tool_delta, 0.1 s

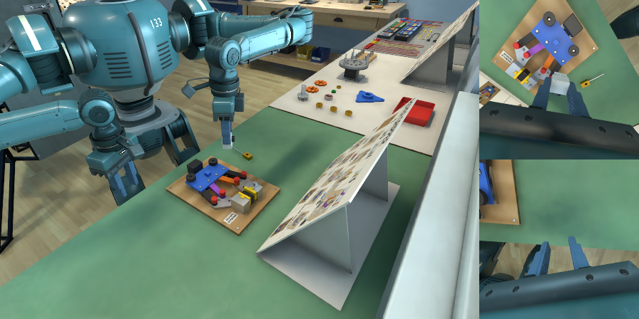R -283 445 482, 0 100 0, -35 0 -94, 33. L -41 382 599, 0 100 0, 6 0 100, 29. Base. Camera 1352, -1 61 79, 100 2 0

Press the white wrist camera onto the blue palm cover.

R500500500 L538487521500500545488 B500500500
